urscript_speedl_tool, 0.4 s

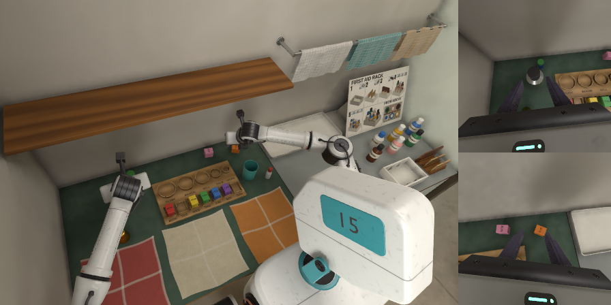R 133 935 779, -9 87 49, 99 0 17, 57. L -252 839 483, -27 82 51, 88 0 47, 61. Base. Camera 1792, 9 79 61, 99 -12 0

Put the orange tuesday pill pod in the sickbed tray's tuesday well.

speedl(in_tool([0.025, 0.044, 0.069, -0.28, -0.01, 0.48]), a=5) # right
rq_move(141) # right
speedl(in_tool([0.000, 0.000, 0.000, 0.00, 0.00, 0.00]), a=5) # left
rq_move(133) # left
set_base([0.000, 0.000, 0.000])
